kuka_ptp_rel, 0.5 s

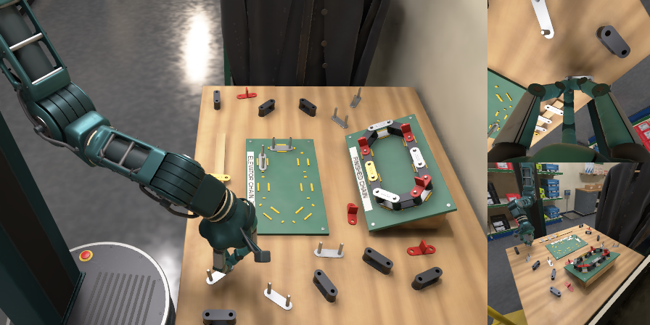R joints 30 19 79 28 -69 133, 500 -190 52, 0 0 -100, -97 -23 0, 0, tips 0 -5 151, 7 4 152, -10 6 152. Torso joints 811. Base. Camera 561 -631 752, -6 71 -70, 100 8 1

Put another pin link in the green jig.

PTP_REL {A1 -9.07, A2 -1.14, A3 3.52, A4 0.69, A5 -4.17, A6 -2.87}
GRIP(25.2)
SET_index({index_x -0.4, index_y 1.2, index_z 0.6})
SET_middle({middle_x -0.2, middle_y 1.1, middle_z -0.1})
